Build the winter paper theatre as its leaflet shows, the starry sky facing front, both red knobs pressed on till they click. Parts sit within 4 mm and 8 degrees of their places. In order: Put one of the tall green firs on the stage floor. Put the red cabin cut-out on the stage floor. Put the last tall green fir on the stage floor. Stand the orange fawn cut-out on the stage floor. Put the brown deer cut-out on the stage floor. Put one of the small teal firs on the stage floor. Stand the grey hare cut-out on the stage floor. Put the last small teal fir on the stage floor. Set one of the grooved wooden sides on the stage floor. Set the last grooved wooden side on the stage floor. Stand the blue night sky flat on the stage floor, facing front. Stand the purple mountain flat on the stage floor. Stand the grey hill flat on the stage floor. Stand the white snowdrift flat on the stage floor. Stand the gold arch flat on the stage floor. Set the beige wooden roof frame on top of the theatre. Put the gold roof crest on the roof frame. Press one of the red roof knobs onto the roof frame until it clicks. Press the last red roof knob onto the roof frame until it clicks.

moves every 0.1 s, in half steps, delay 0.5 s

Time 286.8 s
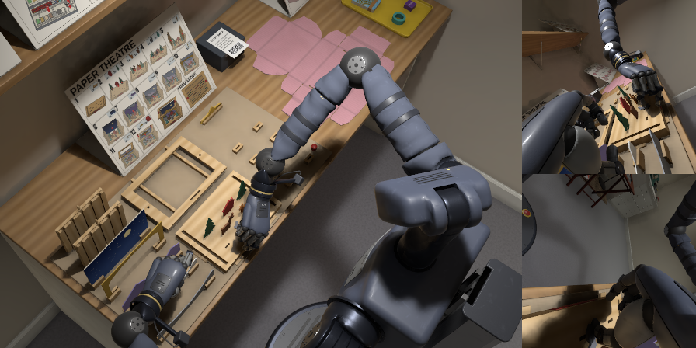C558 R513829399454588488520497402025t512519624i515573625m506544574r490540566l478539559e575735465 L478808367523585548467553422017t517476606i517430608m506457574r490460566l478461560e497797263

R500470500t502502500 L514468530492466494500t501500500i500501500m500500501r499500500l501500500
R505458507496506499500t498501500i500498500 L518474531492466494500i500499500m500500501r500500501l500500501
R510452519488516495500t498503499i500495499m500500499r500500498l501500499 L523480532492464494500t500501501l500500501
R518454538481522492500t498501500i500498500m500500501r500500501l501500500 L526486535492464494500
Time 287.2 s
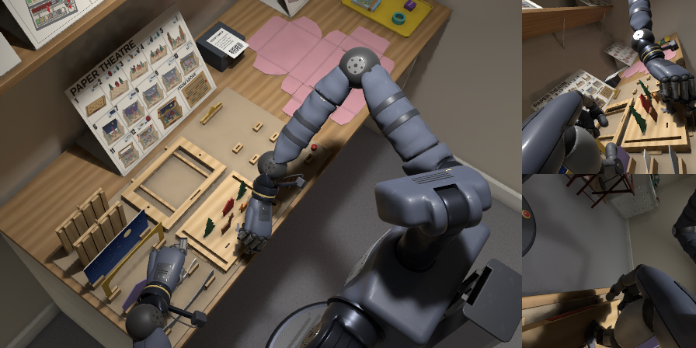C558 R515828397454588488520497402024t514519624i515573625m506544574r490540566l478539559e575734464 L477799371514588546491547412013t517473606i517434608m506457574r490460566l479461559e496789258

R526460556479526491500t499503500i500497500m500500499r500500499l501500499 L526492535491464492500
R532468565478526489500t499500500i499500500m500500501r500500501l500500501 L529496534491464492500
R533474569478526489500t500503500i500496500m500500499r500500499l500500499 L530500533492466494500
R534476572479528491500t500499500i499500500m500500501r500500501l500500501e595520530 L530506533492466494500
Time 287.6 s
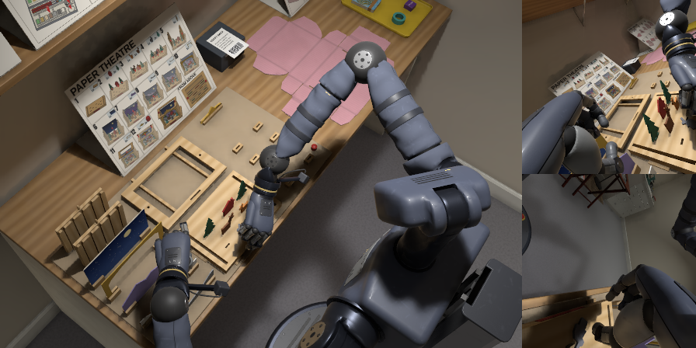C558 R515821398455588487516494402021t516522624i515572625m506544574r490540566l478539559e578730465 L480793377507590542516541410012t518472606i518434607m506457574r490460566l479461560e491782259

R535480573479528491500e602534528 L531510531489464494500
R538484576478526489500i500501500e601546522 L533512530489464494500
R538488579478526489500e599556515 L531516528489466494500
R537490578481526489500e596556507 L532520527489466494500
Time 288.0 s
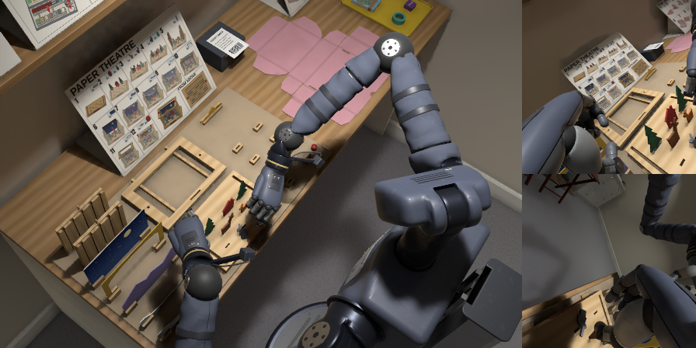C558 R521813410459589481496477403018t515524624i515570625m506544573r490540565l479539559e594730472 L486791385501593538542534416012t518472607i518434607m506457574r490460566l479461560e486789271

R537492575481528489500e585546498 L532522524489466494500
R535496573479528491500e575538492 L530526523489466494500
R536500572479526491500e566536490 L530528523491466492500e497484581
R532504568479526491500e554528488 L533528523491468492500e462412562
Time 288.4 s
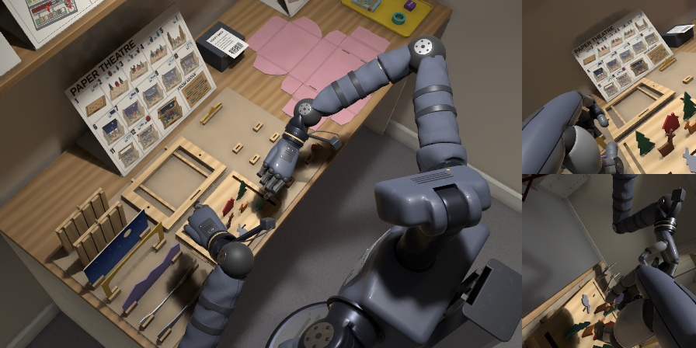C558 R529808426461588474474463411018t515523624i515570625m506544574r490540566l479539560e617737479 L493794391497595531565526428012t518472607i518434607m506457574r490460566l479461560e482797293

R528512557481526489500 L530528517489468494500e445360556
R519516539484520492500 L522534511489466494500e460360560
R509508518493510496500 L522536508491464492500e485386565
L522536508491464492500e503416568
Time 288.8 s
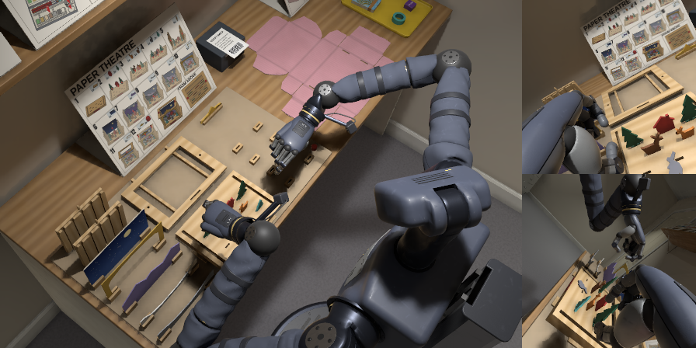C558 R538807443461587469453452425019t515523624i515570625m506544574r490540566l479539560e636748479 L500799396495597523583517446012t518472607i518434607m506457574r490460566l479461560e483801314

L520538507489464491500e513442563
R498500499 L520540504489466491500e521462559
L522540502491466492500e520478551
L518540500492466494500e523494545
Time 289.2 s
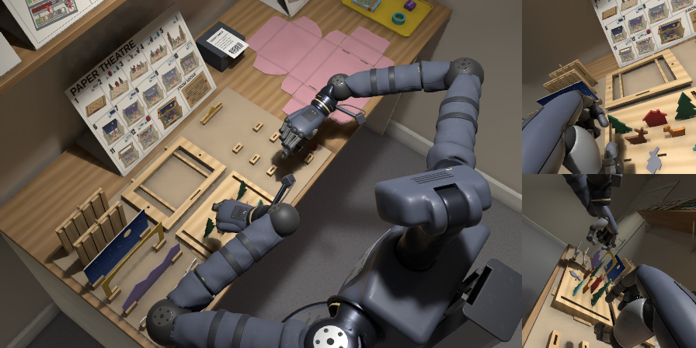C558 R543809454461585464439447441019t515523624i515570625m506544574r490540566l479539560e645752477 L506806400494599515594511468012t518472607i518434607m506457574r490460566l479461560e474777328

L515542497491466492500e522506536
L511544496492472494500e515508526
L507546498495484496500e512498520
L501538498e508496512
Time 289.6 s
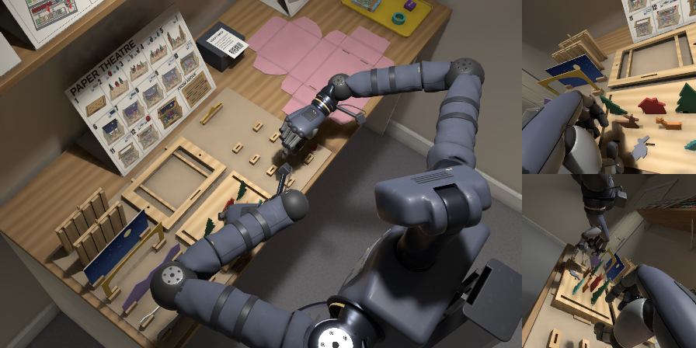C558 R543809454462585464439447441019t515523624i515570625m506544574r490540566l479539560e646752476 L510815401496600507600504494012t518472607i518434607m506457574r490460566l479461560e477763342

L500518500e502494504
hold
hold
hold
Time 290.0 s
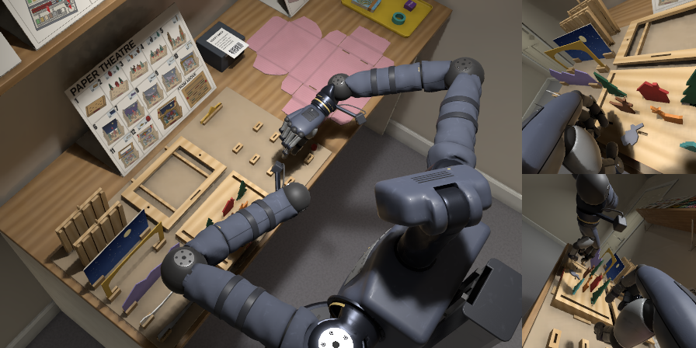C558 R543809454462585464439447441019t515523624i515570625m506544574r490540566l479539560e646752477 L514826400500600500598500518012t518472607i518434607m506457574r490460566l479461560e481763352

hold
L499510502500498500500
L499520504500496500500
L500522503
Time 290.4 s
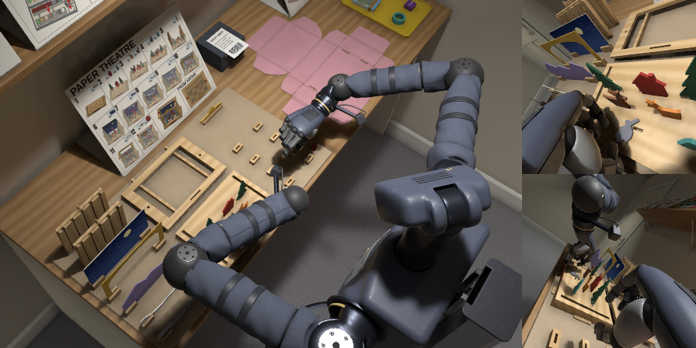C558 R543809454461585464439447441019t515523624i515570625m506544574r490540566l479539560e646752477 L514828400500600500598500518012t518472607i518434607m506457574r490460566l479461560e482762352

L502520501
L500516500
L500512500
L500508500
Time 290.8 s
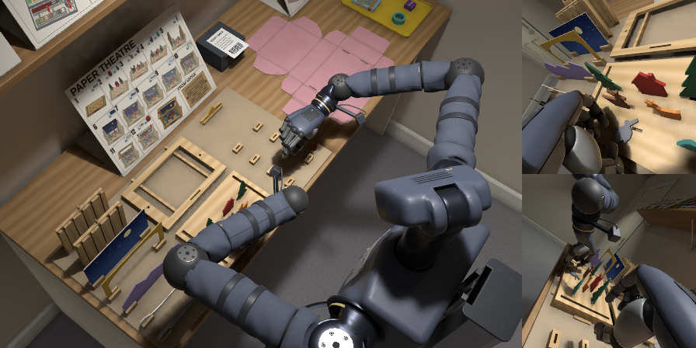C558 R543809454461585464439447441019t515523624i515570625m506544574r490540566l479539560e646752477 L513830400500600500598500519012t518472607i518434607m506457574r490460566l479461560e482762352

L500506500
Li500500501
Lt500495500i500504501
hold
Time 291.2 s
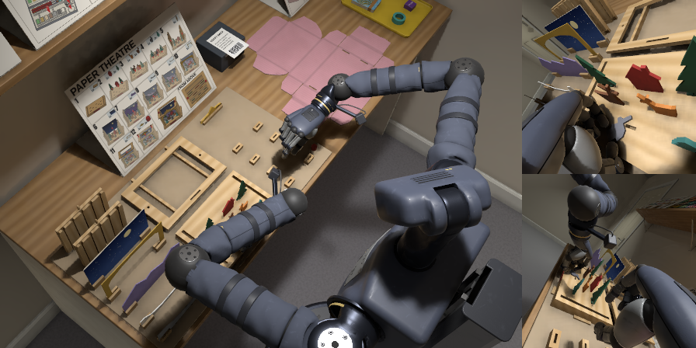C558 R543809454461585464439447441019t515523624i515570625m506544574r490540566l479539560e646752477 L513834401500600500598500519012t518472607i518434607m506457574r490460566l479461560e483765353

Li500504501
L501504498i500504501
Lt500499500i500504501
Lt500498500i500505500
Lt500497500i500502500
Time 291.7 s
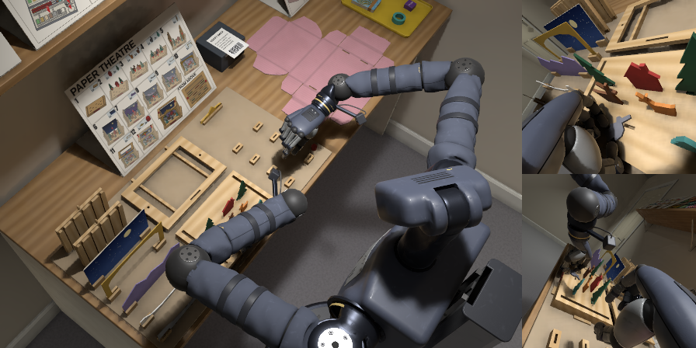C558 R543809454461585464439447441019t515523624i515570625m506544574r490540566l479539560e646752477 L513834401500600500598500519011t517471606i518434607m506457574r490460566l479461560e483766353

Lt500500499r500500499
Lt501498498i501503498m500500497r500500497l500500498
Ll501500497
Lt500497499i500504499m500500497r500500497
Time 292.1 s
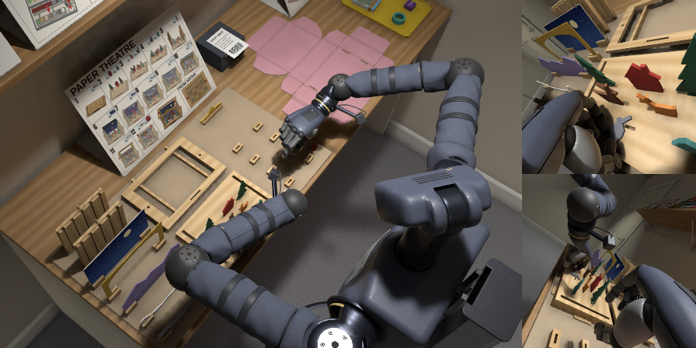C558 R543809454461585464439447441019t515523624i515570625m506544574r490540566l479539560e646752477 L513834401500600500598500520004t517467607i518440608m506457574r490460566l479461560e483766353

L503498500m500500497r500500497l501499497
L501492498m500500497r500500497
L500486500i501504499m500500497r500500497l500500498
L500482500t501496498m500500497r500499497l500500498
L500482500e499482502
L500484500m500499498l500499499e501474506
L500488500e500482503
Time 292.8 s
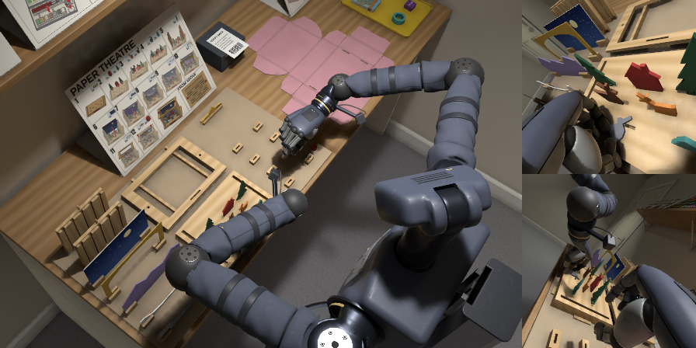C558 R543809454461585464439447441019t515523624i515570625m506544574r490540566l479539560e646752477 L514834401500600500598500519004t517467606i518440608m507456570r490460562l479460556e483766353

Li500504498m500499498r499499499l500499499e500494500
hold
hold
hold
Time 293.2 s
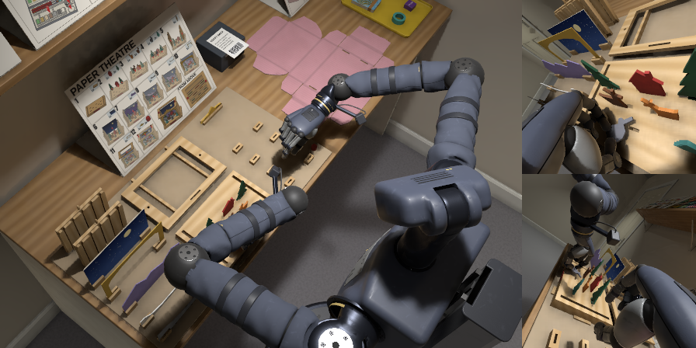C558 R543809454461585464439447441019t515523624i515570625m506544574r490540566l479539560e646752477 L513830401500600500598500519004t518467606i519440608m507456566r490459558l479460553e482763353

L500490497509510495500
L498480496519520487500
L495476496521524484500
L494476495523524485500
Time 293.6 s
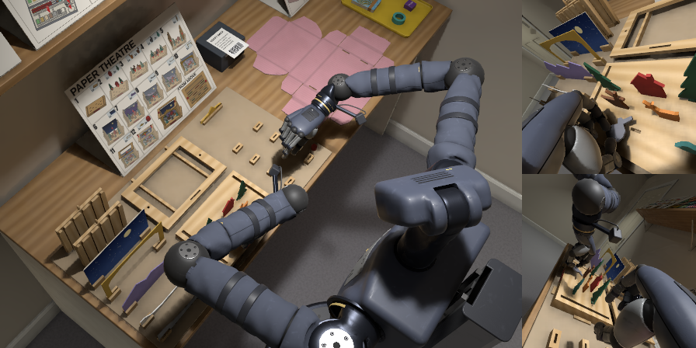C558 R543809454461585464439447441019t515523624i515570625m506544574r490540566l479539560e646752477 L513829401500600500598500519004t518467606i518440608m507455564r490458558l478459552e482761353

L495476496523524485500
L496478499521524484500e474486429
L494478498520524485500
L493478496522524487500
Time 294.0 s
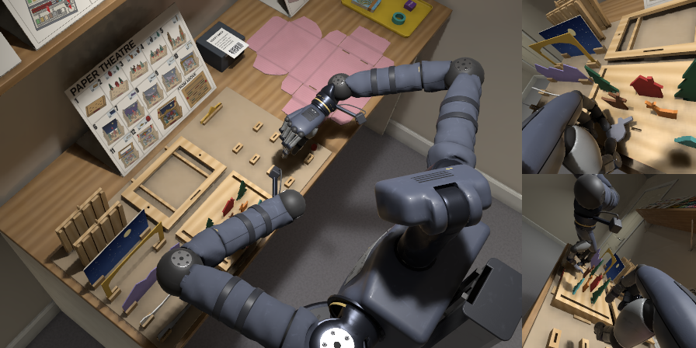C558 R543809454461585464439447441019t515523624i515570625m506544574r490540566l479539560e646752477 L513827401507599509599492509004t518467606i518440608m507455564r490458558l478459552e479760348

L493478496523524485500
L493480496521524484500
L493480496521524484500
L491480498523524485500
